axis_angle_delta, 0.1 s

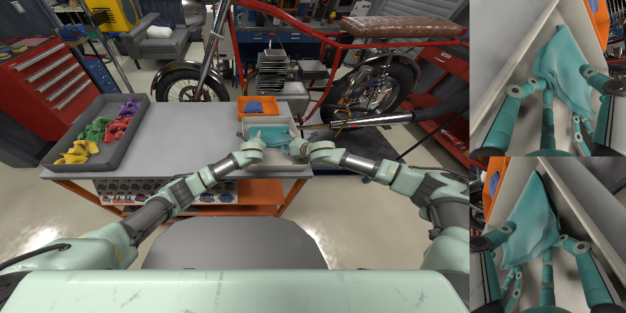R 621 -253 909, 73 25 -64, -61 -20 -77, 42, tips 0 -63 146, 11 6 147, -11 6 147. L 619 -112 910, 73 -22 -64, 61 -19 77, 42, tips 0 64 147, 10 -6 147, -11 -6 147. Base. Head 0 52. Camera 102 -3 1488, 61 0 -79, 0 -100 0

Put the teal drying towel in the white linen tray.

right position: -0.6 0.0 -0.1; rotation: -0.27 0.96 0.00 1.6; gripper: 4.2; thumb: 0.0 0.0 0.1; index: 0.0 0.0 0.0; middle: 0.0 0.0 0.0
left position: -0.7 -0.1 0.0; rotation: 0.34 0.94 0.00 1.7; gripper: 4.2; thumb: 0.0 0.0 0.0; index: 0.0 0.0 0.0; middle: 0.0 0.0 0.0
base: 0.0 0.0 0.0
head: -0.1 0.0
